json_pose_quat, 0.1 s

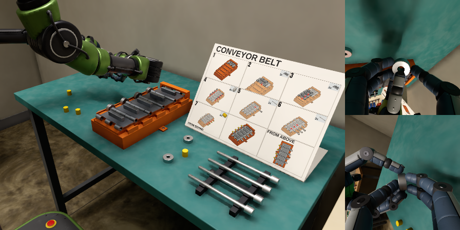R 487 -19 962, 16 83 -53, 42 -54 -73, 9, tips 0 -13 144, 12 13 146, -12 13 146. L 486 -1 963, 39 -47 -79, 92 20 33, 28, tips 0 23 145, 12 -23 147, -12 -22 146. Base. Camera -155 -908 1379, 65 58 -50, 66 -75 0
{"right": {"position": [0.487, -0.019, 0.962], "rotation": [0.453, -0.861, -0.156, -0.173], "gripper": 0.009, "thumb": [0.000, -0.013, 0.144], "index": [0.012, 0.013, 0.146], "middle": [-0.012, 0.013, 0.146]}, "left": {"position": [0.486, -0.001, 0.963], "rotation": [0.320, 0.629, 0.706, -0.049], "gripper": 0.028, "thumb": [0.000, 0.023, 0.145], "index": [0.012, -0.023, 0.147], "middle": [-0.012, -0.022, 0.146]}, "base": [0.000, 0.000, 0.000]}

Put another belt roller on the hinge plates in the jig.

{"right": {"position": [0.486, -0.020, 0.963], "rotation": [0.452, -0.861, -0.155, -0.173], "gripper": 0.000, "thumb": [0.000, -0.003, 0.140], "index": [0.012, 0.004, 0.142], "middle": [-0.012, 0.005, 0.143]}, "left": {"position": [0.483, 0.004, 0.969], "gripper": 0.043, "thumb": [0.000, 0.031, 0.145], "index": [0.012, -0.031, 0.147], "middle": [-0.012, -0.031, 0.146]}}
